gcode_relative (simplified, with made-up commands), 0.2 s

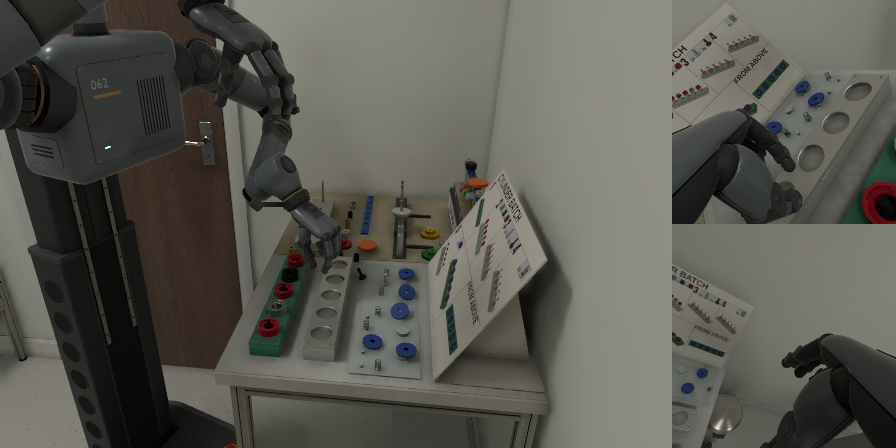R 468 -84 489, 0 0 -100, 100 0 0, 96, tips 17 -13 122, 29 106 123, 6 107 125, -18 107 121. L 433 165 83, 7 -1 -100, -100 6 -7, 9, tips 17 -29 124, 25 -64 125, 6 -44 74, -13 -40 66. Base. Camera 907 -680 645, -41 80 -43, 89 46 0

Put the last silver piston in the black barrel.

T2 G91 G1 X33.4 Y34.4 Z0.2 A0.1 B0.2 C-3.0 S9.0
